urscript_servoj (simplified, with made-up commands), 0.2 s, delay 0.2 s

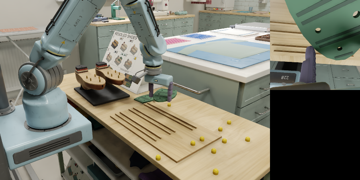R joints 56 34 44 125 -53 42 -11, 435 -148 875, 0 0 -100, 33 -95 0, 70. Torso joints 480. Base. Camera -160 -842 1258, 55 75 -37, 80 -59 -1
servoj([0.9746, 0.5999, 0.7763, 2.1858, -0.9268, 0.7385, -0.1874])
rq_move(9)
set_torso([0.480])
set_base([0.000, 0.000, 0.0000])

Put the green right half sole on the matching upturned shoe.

servoj([0.9035, 0.5263, 0.9077, 2.2531, -0.8990, 0.7833, -0.3292])
rq_move(146)
